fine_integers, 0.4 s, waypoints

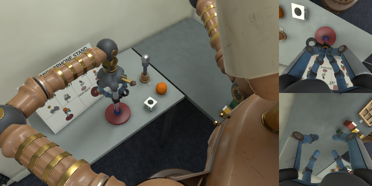R 120 -761 268, 0 0 -100, 31 95 0, 70, tips 0 -45 179, 45 0 179, 0 45 179, -45 0 179. L 577 -81 185, 0 0 -100, -85 53 0, 8, tips 0 12 175, 12 0 175, 1 -15 178, -15 1 178. Camera 102 276 973, 39 -45 -80, -75 -66 0
12026,-76054,26764,4896,31024,41,6981,0,-4486,17859,4469,29,17883,42,4455,17926,-4505,-22,17920,57737,-8090,18475,15265,-27452,-42,794,0,1225,17537,1175,-42,17506,54,-1529,17764,-1531,111,17751

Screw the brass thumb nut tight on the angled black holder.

11991,-76029,26785,4838,31029,39,6998,0,-4524,17883,4444,29,17868,42,4467,17921,-4470,-22,17903,57523,-8183,18223,6455,-30757,-50,0,0,916,17438,775,-42,17206,-41,-432,17166,-426,5,17151
